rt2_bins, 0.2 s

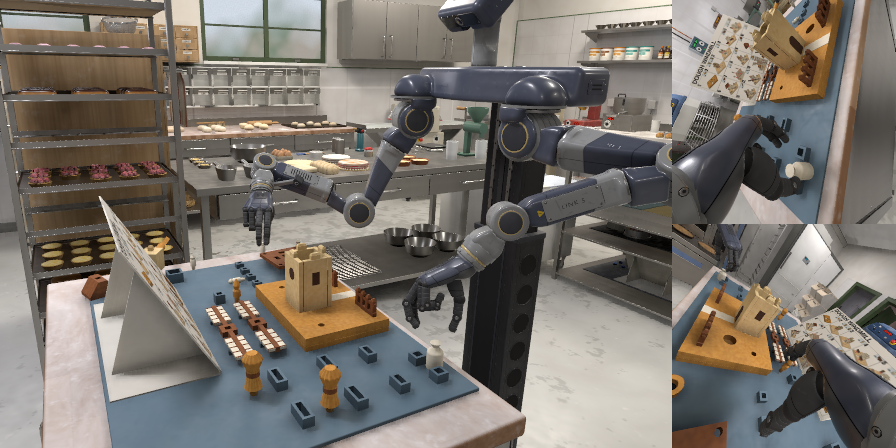R 520 -232 1022, 13 28 -95, 40 86 31, 96, tips 15 -12 123, 23 106 124, 6 106 125, -10 40 66, -21 39 60. L 370 290 991, 17 18 -97, -74 67 0, 54, tips 15 -12 124, 24 -81 125, 6 -81 125, -10 -40 66, -21 -39 60. Base. Camera 954 982 1448, -45 -85 -28, -88 47 1

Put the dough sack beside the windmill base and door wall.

0 128 128 128 128 128 128 0 128 128 128 128 128 128 128 128 128 128 128 128 128 128 128 127 136 129 131 127 121 112 128 128 128 128 128 128 128 128 128 128 128 128 128 128 128 128 128 128
